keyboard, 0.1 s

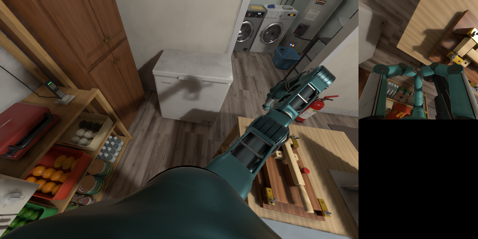R 469 478 417, -1 100 0, -13 -1 -99, 9, tips 0 -14 136, 13 7 136, -9 5 136. Base. Head 11 54. Camera 689, 0 81 59, 100 0 0

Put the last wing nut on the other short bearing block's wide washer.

> x9 middle 1 0 0 B -1 0 -0.7
